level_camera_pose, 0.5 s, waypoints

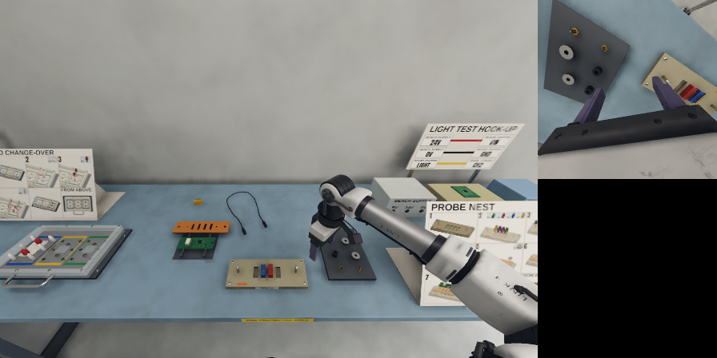R 166 511 365, 0 100 0, -74 0 -67, 83. Base. Camera 608, 0 57 82, 100 0 0
R542628341500600500426500433083 B500500500

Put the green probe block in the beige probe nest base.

R572628348501600500401501488083
